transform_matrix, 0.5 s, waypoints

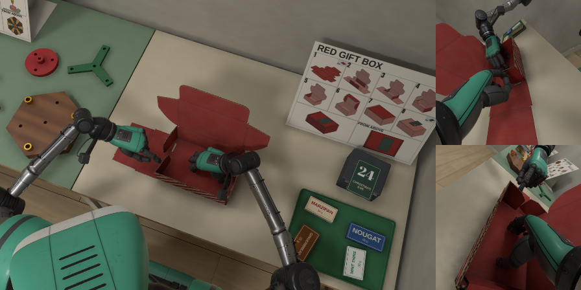R 487 -69 16, 1 1 -100, 10 99 1, 72, tips 15 2 124, 21 90 125, 4 89 125, -12 91 122, -28 91 108. L 461 134 48, 4 -21 -98, -19 96 -21, 0, tips 33 -78 94, 28 -108 122, 5 -40 64, -10 -37 58, -22 -37 54. Base. Camera 91 -219 1226, 38 12 -92, 34 -94 2
right matrix: -0.994 0.105 0.005 0.487 0.105 0.994 0.011 -0.069 -0.004 0.012 -1.000 0.016; gripper: 0.072; thumb: 0.015 0.002 0.124; index: 0.021 0.090 0.125; middle: 0.004 0.089 0.125; ring: -0.012 0.091 0.122; little: -0.028 0.091 0.108
left matrix: -0.980 -0.195 0.036 0.461 -0.198 0.959 -0.205 0.134 0.006 -0.208 -0.978 0.048; gripper: 0.000; thumb: 0.033 -0.078 0.094; index: 0.028 -0.108 0.122; middle: 0.005 -0.040 0.064; ring: -0.010 -0.037 0.058; little: -0.022 -0.037 0.054
base: 0.000 0.000 0.000

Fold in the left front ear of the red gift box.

right matrix: -0.995 0.104 -0.003 0.487 0.104 0.994 0.027 -0.070 0.005 0.027 -1.000 0.002; gripper: 0.071; thumb: 0.015 0.005 0.124; middle: 0.004 0.090 0.126; ring: -0.012 0.092 0.122; little: -0.028 0.092 0.108
left matrix: -0.997 -0.081 0.005 0.460 -0.081 0.975 -0.209 0.112 0.013 -0.209 -0.978 0.049; index: 0.029 -0.111 0.121; ring: -0.010 -0.037 0.059; little: -0.022 -0.037 0.055
